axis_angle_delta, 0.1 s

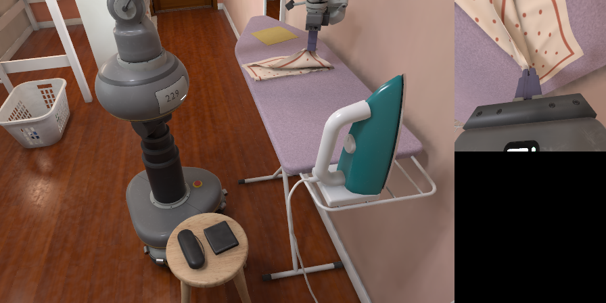R 482 379 966, 1 0 -100, -34 94 0, 2. Camera 916 -675 1449, -47 59 -65, 81 59 -5

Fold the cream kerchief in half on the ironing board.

position: -1.7 3.0 0.0; rotation: 0.03 0.03 1.00 13.0; gripper: 0.3
